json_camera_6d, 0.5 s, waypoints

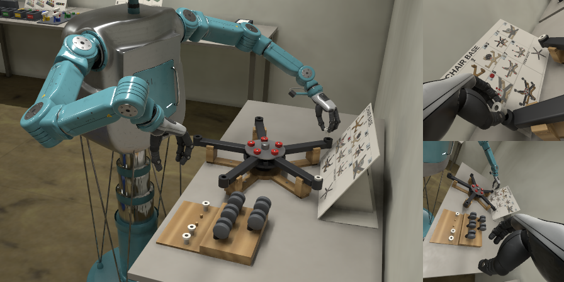R -99 50 1152, -2 89 46, 77 -27 57, 46, tips 15 16 125, 23 77 125, 6 77 126. L 449 -50 1866, 12 94 31, -65 -16 74, 17, tips 16 -30 124, 24 -62 125, 6 -63 126. Base. Camera 941, 2 -89 -46
{"right": {"position": [-0.099, 0.050, 1.152], "rotation": [-0.634, -0.365, 0.681, 0.773, -0.274, 0.573], "gripper": 0.046, "thumb": [0.015, 0.016, 0.125], "index": [0.023, 0.077, 0.125], "middle": [0.006, 0.077, 0.126]}, "left": {"position": [0.449, -0.050, 1.866], "rotation": [-0.748, 0.287, -0.599, -0.654, -0.160, 0.740], "gripper": 0.017, "thumb": [0.016, -0.030, 0.124], "index": [0.024, -0.062, 0.125], "middle": [0.006, -0.063, 0.126]}, "base": [0.000, 0.000, 0.000]}

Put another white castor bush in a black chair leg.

{"right": {"position": [-0.100, 0.050, 1.151], "rotation": [-0.634, -0.366, 0.681, 0.773, -0.274, 0.573], "gripper": 0.046, "thumb": [0.015, 0.016, 0.125], "index": [0.023, 0.077, 0.125], "middle": [0.006, 0.077, 0.126]}, "left": {"position": [0.455, -0.044, 1.874], "rotation": [-0.747, 0.293, -0.597, -0.653, -0.158, 0.740], "gripper": 0.002, "thumb": [0.016, -0.038, 0.122], "index": [0.023, -0.059, 0.124], "middle": [0.006, -0.057, 0.123]}, "base": [0.000, 0.000, 0.000]}
